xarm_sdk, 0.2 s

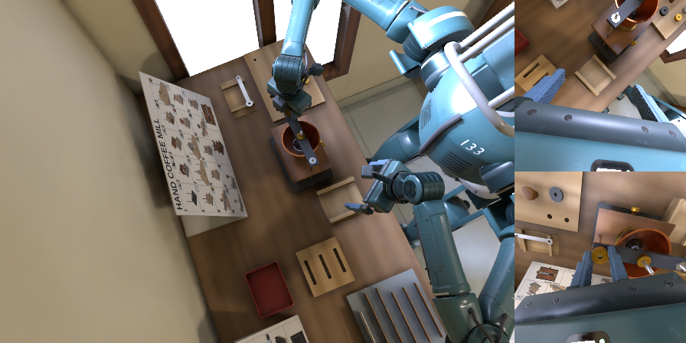R 395 -256 198, 0 0 -100, -42 91 0, 26. L 317 17 238, 28 -41 -87, -82 -58 0, 110. Base. Camera 576 215 1241, -3 -31 -95, -93 37 -9
right.set_servo_cartesian([394.9, -256.3, 198.3, -179.9, 0.1, -155.0])
right.set_gripper_position(201)
left.set_servo_cartesian([317.3, 17.1, 237.5, 179.8, -29.7, -54.7])
left.set_gripper_position(850)
base.move(0.0, 0.0, 0.0)

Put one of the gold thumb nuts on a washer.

right.set_servo_cartesian([393.9, -255.8, 197.3, -179.8, 0.1, -173.2])
right.set_gripper_position(176)
left.set_servo_cartesian([317.2, 17.3, 237.6, 179.8, -29.8, -54.7])
base.move(0.0, -0.2, 0.0)
